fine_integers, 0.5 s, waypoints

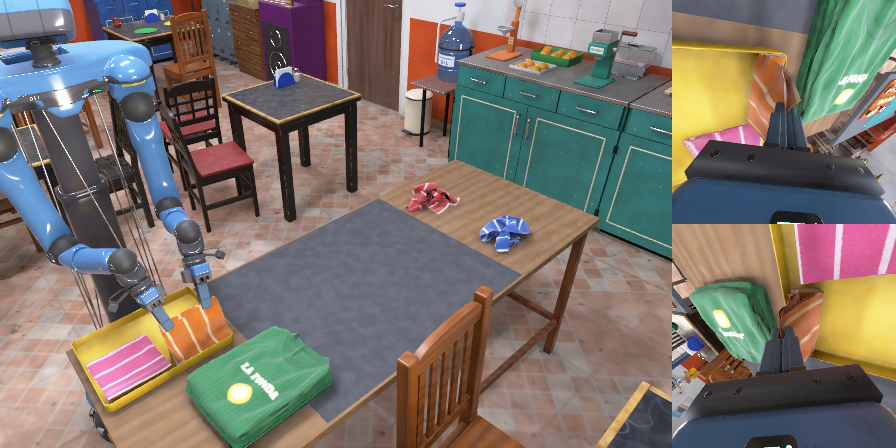R 637 -34 943, 49 17 -86, -87 0 -50, 6. L 633 90 945, 50 -17 -85, 86 0 50, 3. Base. Camera 1772 -310 1981, -65 52 -56, 64 76 -3
63724,-3380,94264,-19052,18201,-3296,580,63301,8957,94543,19010,18156,3424,326,0,0,0

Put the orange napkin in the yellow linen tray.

54538,-3571,85862,-18968,18114,-3418,0,54313,8762,86074,18955,18084,3539,0,-3,-6,0
